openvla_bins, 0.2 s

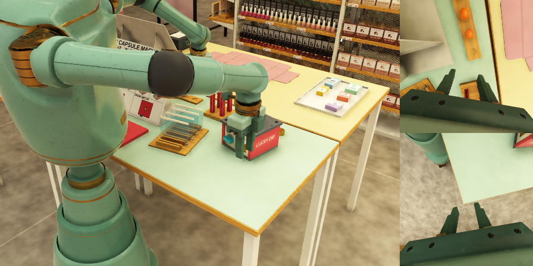R 122 46 1095, 0 86 52, 65 -40 65, 37. L -16 -228 1723, -6 78 62, 91 -22 36, 50. Base. Camera 831, 0 -85 -52

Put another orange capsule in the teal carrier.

128 128 128 128 128 128 85 109 124 161 130 130 131 116 128 128 128
